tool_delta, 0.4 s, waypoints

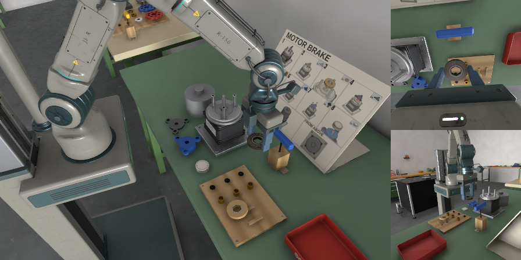R 127 576 542, -1 100 0, 44 1 -90, 57. Base. Camera 737, -6 70 72, 100 8 0

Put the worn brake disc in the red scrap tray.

R493646547500501500490 B500500500
